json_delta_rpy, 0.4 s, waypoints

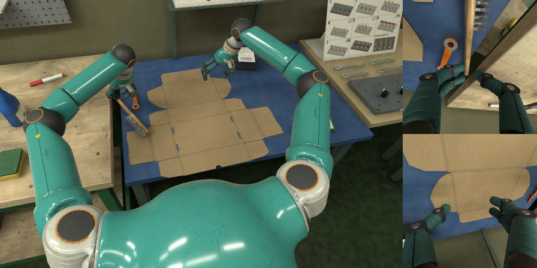R 677 -215 959, 24 25 -94, -9 97 23, 72, tips 0 -45 146, 12 44 147, -12 44 147. L 666 167 931, 31 22 -92, -44 89 7, 14, tips 0 15 143, 12 -17 145, -12 -16 145. Base. Camera -112 53 1608, 60 -17 -78, -24 -97 3

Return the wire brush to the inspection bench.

{"right": {"position": {"x": 0.3, "y": 0.2, "z": -0.2}, "grip": 0.58, "thumb": {"thumb_x": 0.0, "thumb_y": 0.3, "thumb_z": 0.0}, "index": {"index_x": 0.0, "index_y": 0.2, "index_z": 0.0}, "middle": {"middle_x": 0.0, "middle_y": 0.2, "middle_z": 0.0}}, "left": {"position": {"x": 1.5, "y": -1.2, "z": -14.9}, "rotation": {"roll": -0.1, "pitch": 0.1, "yaw": 0.2}, "grip": 0.21, "thumb": {"thumb_x": 0.0, "thumb_y": 7.5, "thumb_z": 2.3}, "index": {"index_x": 0.0, "index_y": -4.2, "index_z": 1.8}, "middle": {"middle_x": 0.0, "middle_y": -4.9, "middle_z": 1.8}}, "base": {"forward": -0.5, "left": -0.6, "turn_left": 0.0}}
